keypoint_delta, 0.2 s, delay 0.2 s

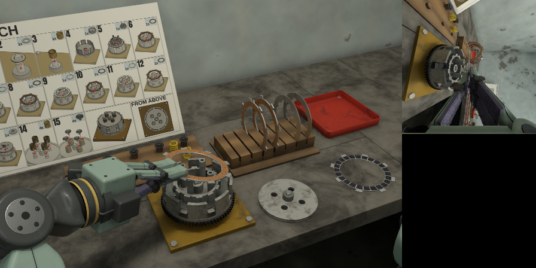R -59 416 495, 67 28 69, 19 -96 21, 1. Base. Camera 538, -1 57 82, 100 3 0

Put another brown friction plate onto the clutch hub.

R500511500500495502499504500 B500500500
